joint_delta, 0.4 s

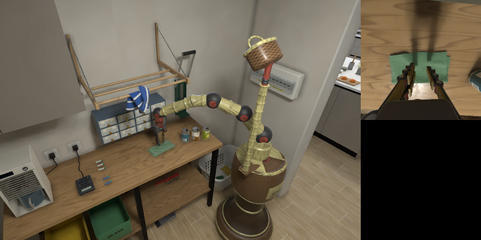R joints -47 44 14 58 1 64 40, 543 564 963, -1 0 -100, 12 -99 0, 33. Torso joints 211. Camera -699 1149 2130, 70 -43 -57, -53 -85 0

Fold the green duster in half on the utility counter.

R519496506503604451830500
